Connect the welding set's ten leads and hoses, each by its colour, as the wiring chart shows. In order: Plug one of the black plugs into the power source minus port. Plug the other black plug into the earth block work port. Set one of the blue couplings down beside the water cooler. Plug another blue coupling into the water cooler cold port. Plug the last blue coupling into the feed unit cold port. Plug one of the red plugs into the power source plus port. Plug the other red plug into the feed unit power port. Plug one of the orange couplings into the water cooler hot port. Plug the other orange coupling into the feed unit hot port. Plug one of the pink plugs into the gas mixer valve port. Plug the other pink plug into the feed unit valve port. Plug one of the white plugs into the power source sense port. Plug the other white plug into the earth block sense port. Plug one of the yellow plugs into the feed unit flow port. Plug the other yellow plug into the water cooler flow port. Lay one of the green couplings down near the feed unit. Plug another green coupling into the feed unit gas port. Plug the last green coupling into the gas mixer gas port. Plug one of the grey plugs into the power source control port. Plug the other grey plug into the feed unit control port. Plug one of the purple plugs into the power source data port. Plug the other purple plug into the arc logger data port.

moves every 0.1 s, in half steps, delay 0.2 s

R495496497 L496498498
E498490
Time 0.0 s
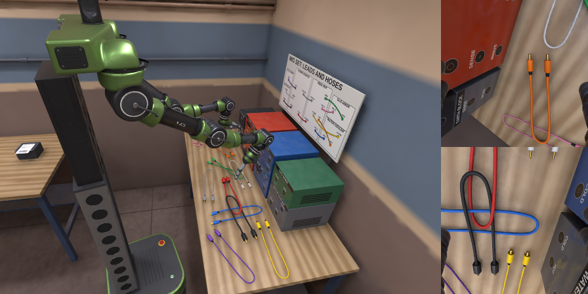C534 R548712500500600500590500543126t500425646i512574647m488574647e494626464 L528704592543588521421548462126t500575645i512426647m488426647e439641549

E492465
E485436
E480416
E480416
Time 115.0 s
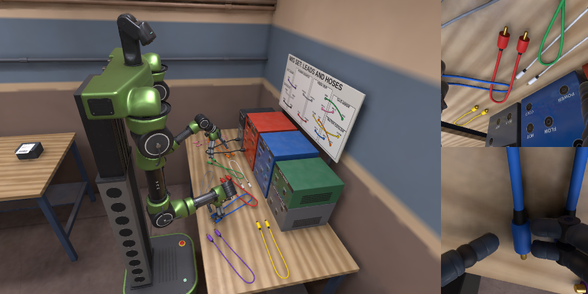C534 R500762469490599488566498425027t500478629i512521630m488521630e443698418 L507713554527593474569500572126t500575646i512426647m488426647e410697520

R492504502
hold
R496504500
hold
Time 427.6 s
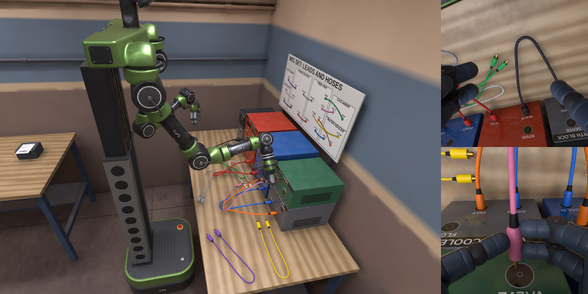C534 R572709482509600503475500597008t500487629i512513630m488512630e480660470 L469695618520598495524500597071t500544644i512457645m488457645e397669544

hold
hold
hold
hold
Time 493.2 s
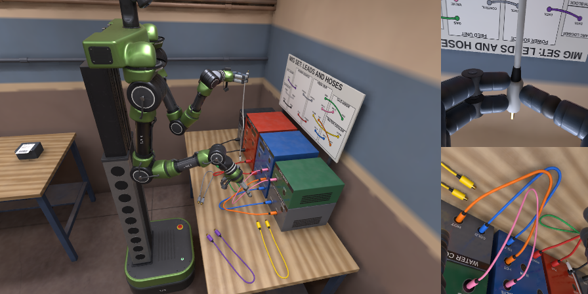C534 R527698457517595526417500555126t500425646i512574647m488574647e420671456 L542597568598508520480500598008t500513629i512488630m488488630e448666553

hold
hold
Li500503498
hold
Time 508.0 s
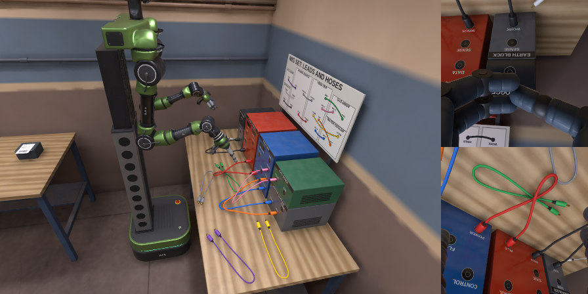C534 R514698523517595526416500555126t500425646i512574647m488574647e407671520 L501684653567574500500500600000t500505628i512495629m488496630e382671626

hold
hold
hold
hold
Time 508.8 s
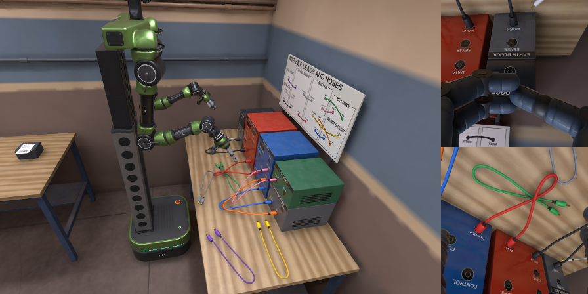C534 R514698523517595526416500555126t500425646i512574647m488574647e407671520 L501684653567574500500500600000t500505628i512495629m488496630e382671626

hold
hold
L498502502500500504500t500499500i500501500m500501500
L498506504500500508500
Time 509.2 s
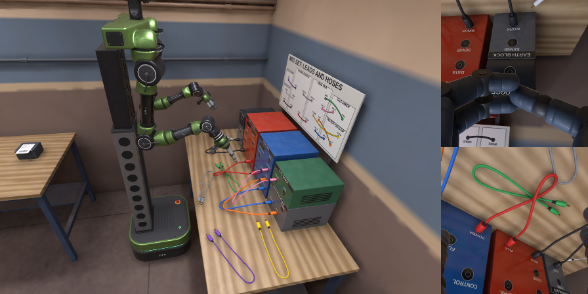C534 R514698523517595526416500555126t500425646i512574647m488574647e407671520 L501684653567574500500500600000t500505628i512495629m488496630e382671626

L498512508501500514500t500501500i500499500m500499500
L499518514499500522500t500503500i500497500m500497500
L499524518499500530500t500511501i500490501m500489501
L497530522500500534500t500505501i500496501m500495501
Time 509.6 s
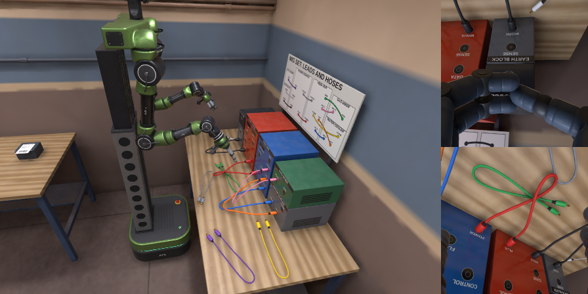C534 R514698523517595526416500555126t500425646i512574647m488574647e407671520 L501686654562578500500500600000t500506628i512494630m488495630e385671626

L497532522500498538500t500511501i500489501m500489501
L499534524500498540500t500503500i500496500m500496500
L499534524500498540500t500511500i500489500m500489500
L499534526500500540500t500503500i500497500m500497500
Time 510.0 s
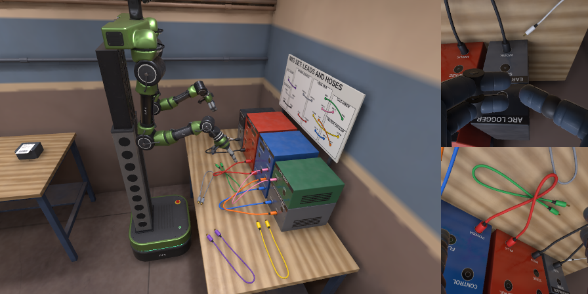C534 R514698523517595526416500555126t500425646i512574647m488574647e407671520 L500691658546589500499500600014t500516630i512485631m488485631e395673627

L497534526500500540500t500510500i500490500m500490500
L497534526500500540500t500503500i500497500m500497500
L497534524500498540500t500511500i500489500m500489500
L499534524500498538500t500503500i500497500m500497500
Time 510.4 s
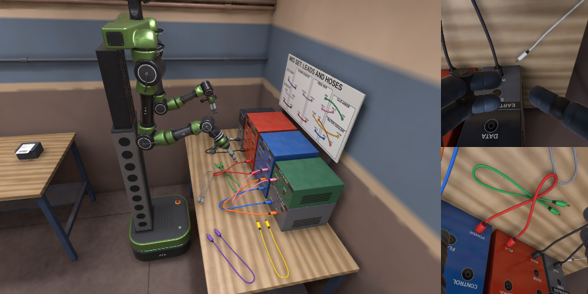C534 R514698523517595526416500555126t500425646i512574647m488574647e407671520 L500697662525597500499500600029t500524630i512478631m488478631e406673629

L499534524500498538500t500510502i500489502m500490502
L499536526500500538500t500503500i500497500m500497500
L497534524500500536500t500509506i500490506m500490506
L499528520500500532500t500502499i500498499m500498499
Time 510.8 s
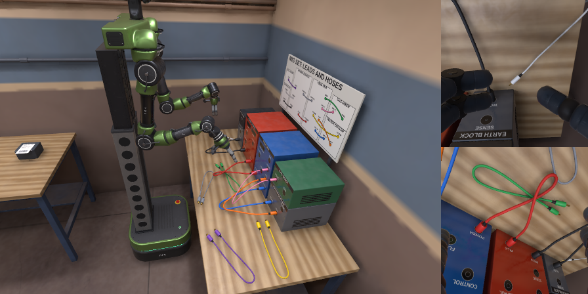C534 R514698523517595526416500555126t500425646i512574647m488574647e407671520 L499703666504600500498500600045t500532631i512470632m488470632e416672631

L499520516499498526500t500507506i500493506m500493506
L498514510501498518500t500504504
L496508506500500510500
hold
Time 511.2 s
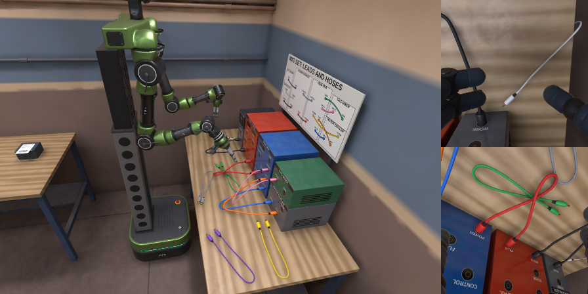C534 R514698523517595526416500555126t500425646i512574647m488574647e407671520 L499707669488599499498500600058t500538635i512463637m488463637e424670633

hold
hold
L504504502500502498500t500499500i500501500m500501500
L510512502500506498500t500497496i500503496m500503496
L522528505500514494500t500497500i500503500m500502500
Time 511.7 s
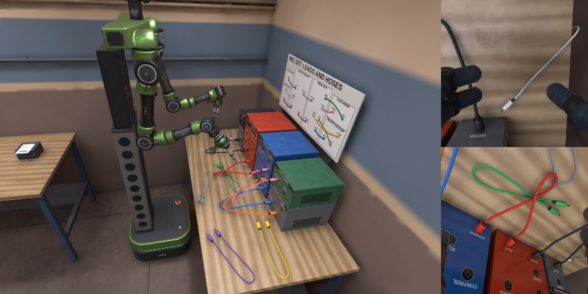C534 R514698523517595526416500555126t500425646i512574647m488574647e407671520 L499708669486599500498500600060t500539637i512462638m488462639e424670633

L534544508500520492500t500497496i500503496m500503496
L547558512499528488500t500499500i500501500m500501500
L555568515499532486500t500497499i500503499m500503499
L561574517497536484500t500496495i500504495m500504495
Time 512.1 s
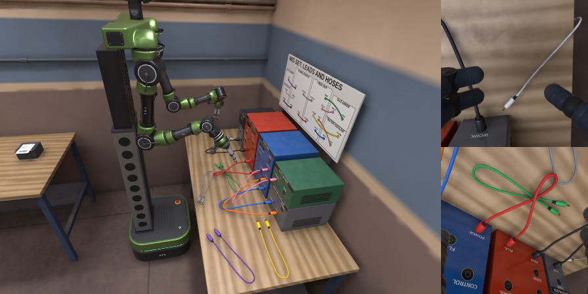C534 R514698523517595526416500555126t500425646i512574647m488574647e407671520 L503713670489599500506500600054t500536635i512465636m488465636e425670633

L563576517497536482500
L563578513495536482500
L563582511495536484500t500497498i500503498m500503498
L562586505495534484500t500494500i500505500m500505500
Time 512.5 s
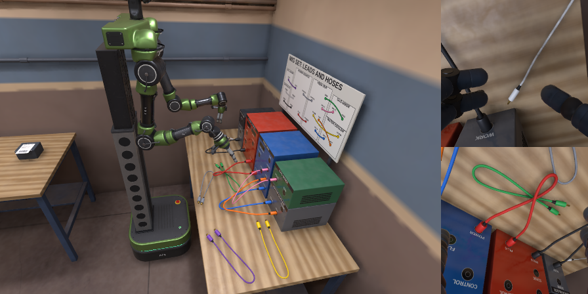C534 R514698523517595526416500555126t500425646i512574647m488574647e407671520 L513725673496600500525501597045t500532630i512470631m488470631e427669635

L562588499495532486500t500495500m500505500
L560588491495530488500t500495500i500505500m500505500
L557588485496528490500t500495500i500505500m500505500
L553584483498524490500t500498499i500501499m500501499
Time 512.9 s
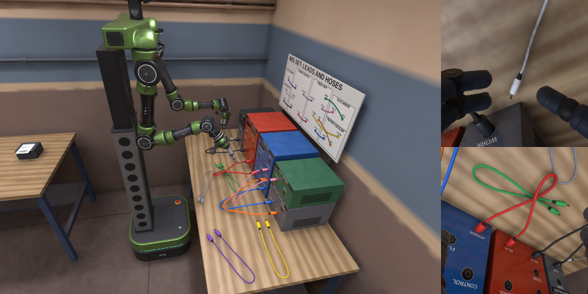C534 R514698523517595526416500555126t500425646i512574647m488574647e407671520 L523739674503600498542501591036t500527630i512474631m488474631e433667637

L549574484498520490500t500496498i500503499m500503499
L537556486498516492500t500499500i500501500m500501500
L524538489498512494500t500497500i500502500m500502500
L512520493t500497499i500503499m500503499
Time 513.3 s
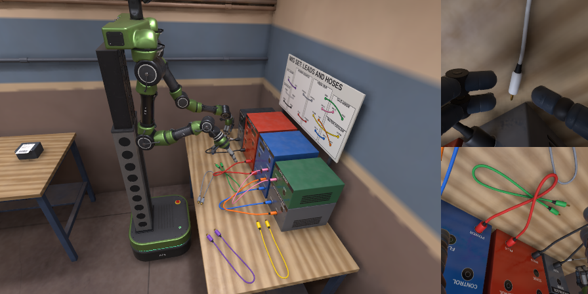C534 R514698523517595526416500555126t500425646i512574647m488574647e407671520 L532752672507600495554500584029t500523628i512477630m488477630e443663639

Lt500499500i500501500m500501500
Lt500501501
Li500500501m500500501
hold
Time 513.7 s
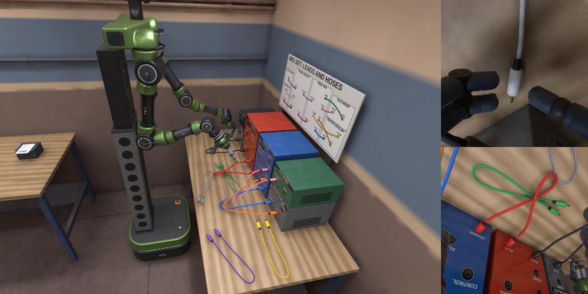C534 R514698523517595526416500555126t500425646i512574647m488574647e407671520 L535756671509599494557500582025t500521629i512479630m488479630e445661640

hold
L500500500
L500504500500502500500
L500508498t500499500i500501500m500501500
L500510498
L502512498498504498500t500498499
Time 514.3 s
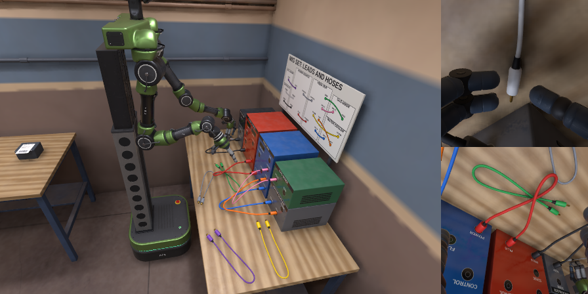C534 R514698523517595526416500555126t500425646i512574647m488574647e407671520 L535756671509599494557500582026t500522630i512479631m488479631e446661640

L504512498t500499500
L504512498
L504510498500502498500
L500510498
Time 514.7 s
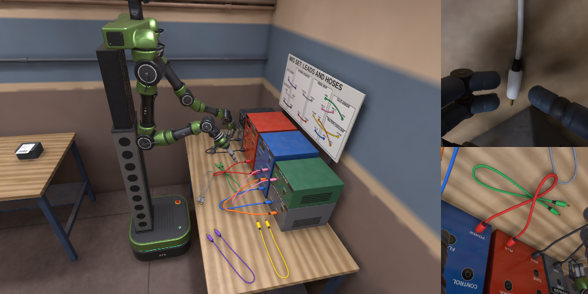C534 R514698523517595526416500555126t500425646i512574647m488574647e407671520 L536758670509599493559500581024t500520629i512480630m488480630e448659641

L500512498
L498512498
L498510498500502500500
L498510498
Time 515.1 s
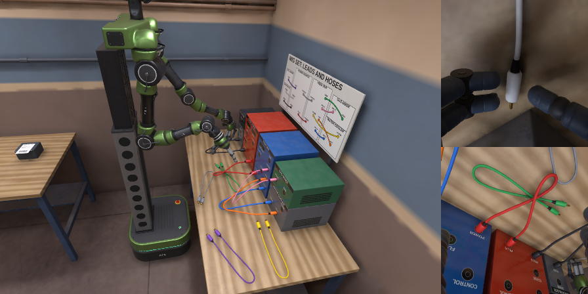C534 R514698523517595526416500555126t500425646i512574647m488574647e407671520 L536760670510599493559500581024t500520629i512480630m488480630e450658641

L498508500
hold
L498502500
L498502500
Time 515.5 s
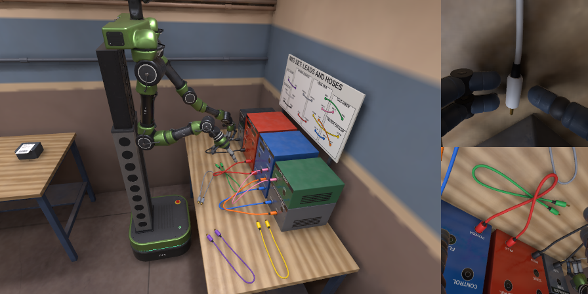C534 R514698523517595526416500555126t500425646i512574647m488574647e407671520 L536762670509599493560500580024t500520629i512480630m488480630e452657642

hold
L496504500
hold
L498504498
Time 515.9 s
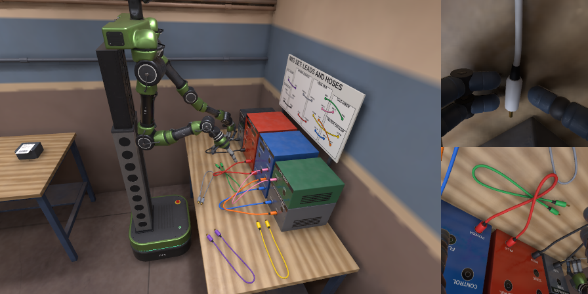C534 R514698523517595526416500555126t500425646i512574647m488574647e407671520 L536763670509599493560500580024t500520629i512480630m488480630e453656642

Lt500501500
L498498500
hold
Lt500501501
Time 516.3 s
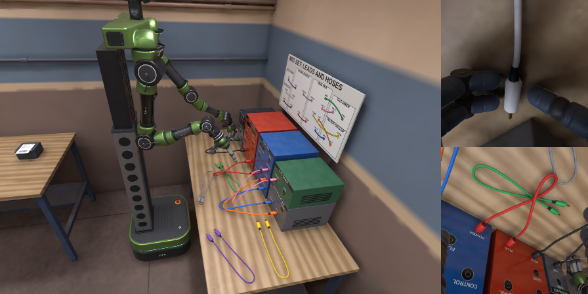C534 R514698523517595526416500555126t500425646i512574647m488574647e407671520 L536763670509599493560500580023t500520629i512480630m488480630e454655642

hold
hold
L496498498t500502501
Lt500501501
L494500498t500498499i500502499m500502499
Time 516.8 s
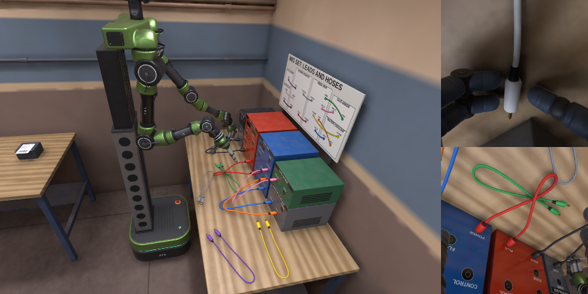C534 R514698523517595526416500555126t500425646i512574647m488574647e407671520 L537763670509599493560500580024t500520629i512480630m488480630e454655642

L494502498t500496498i500503499m500503499
L492502498
L494500498
Lt500499500
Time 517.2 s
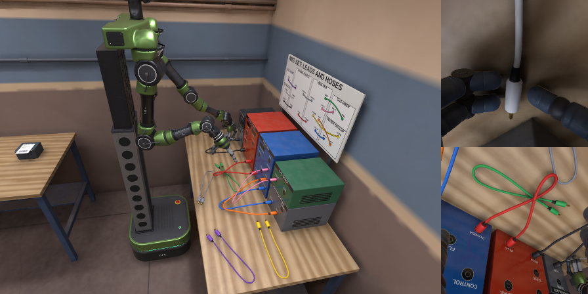C534 R514698523517595526416500555126t500425646i512574647m488574647e407671520 L536764670509599493560500580020t500518628i512482630m488482630e453656642

Lt500500501i500500501
hold
hold
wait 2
Lt500499500i500501500m500501500
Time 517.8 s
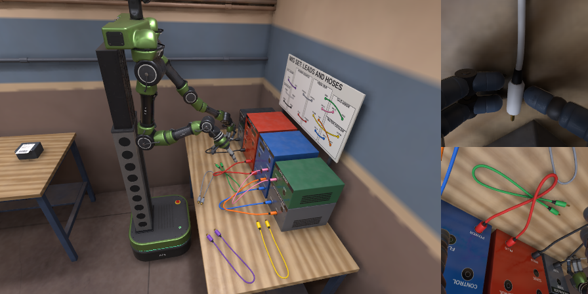C534 R514698523517595526416500555126t500425646i512574647m488574647e407671520 L536764670509599493560500580017t500517628i512483630m488483630e453656642

hold
Lm500502500
Lt500498500i500501500
Li500501500
Lm500501500
Lt500499500i500502500m500502500
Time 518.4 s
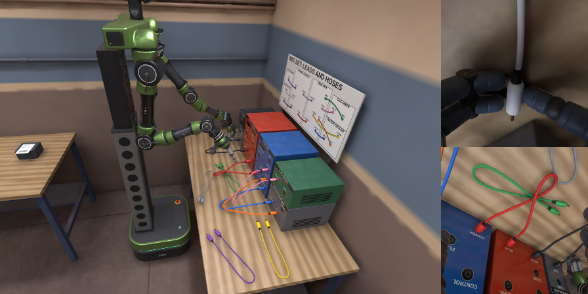C534 R514698523517595526416500555126t500425646i512574647m488574647e407671520 L536764670509599493560500580014t500515628i512484629m488484630e453656642

Lt500499500
hold
Lt500498500i500501500
Lt500497498i500503499m500503499
